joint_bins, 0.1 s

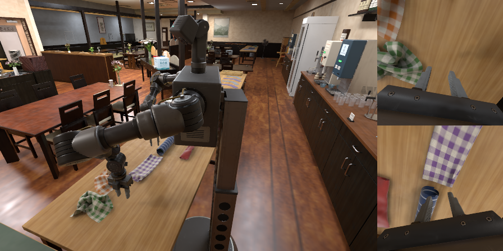R joints 79 42 -125 116 -54 -25 53, 370 -293 105, 0 0 -100, 96 29 0, 38. L joints 78 20 -123 105 -56 -20 73, 407 171 87, 0 0 -100, -99 16 0, 42. Torso joints 910. Base. Camera -1 829 841, 10 -89 -45, -99 -11 0

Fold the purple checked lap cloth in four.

128 128 127 128 129 127 115 78 128 128 128 128 128 128 128 97 128 128 128 128
